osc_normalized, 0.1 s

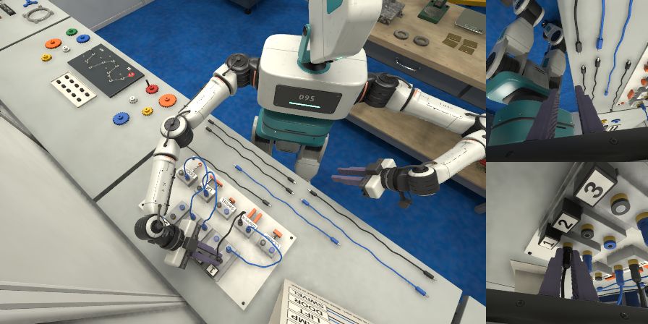R 639 -198 921, 7 64 -76, -99 10 -1, 14. L 299 165 1004, -34 -57 -75, 86 -52 1, 28. Base. Camera 737 -92 1767, -48 -9 -87, -19 98 0

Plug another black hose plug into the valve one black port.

[0.004, -0.005, -0.003, 0.000, 0.000, 0.000, 1.00, 0.000, 0.000, 0.000, 0.000, 0.000, 0.000, 0.56, 0.000, 0.000, 0.000]
